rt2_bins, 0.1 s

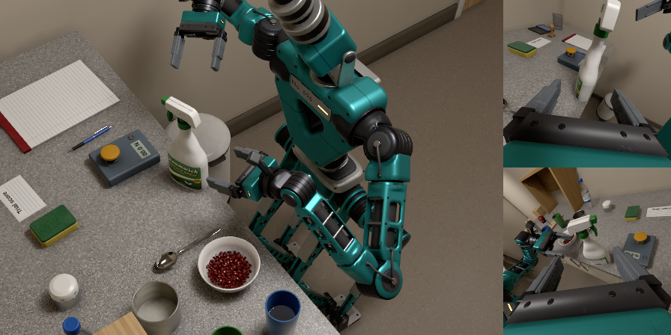R 310 -181 273, 64 60 -48, 57 -79 -23, 94. L 374 38 149, 27 -89 -35, -95 -32 7, 94. Camera 942 880 1428, -38 -50 -78, -81 59 2

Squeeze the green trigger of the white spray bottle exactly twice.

1 128 128 128 128 128 128 1 128 128 128 128 128 128 1
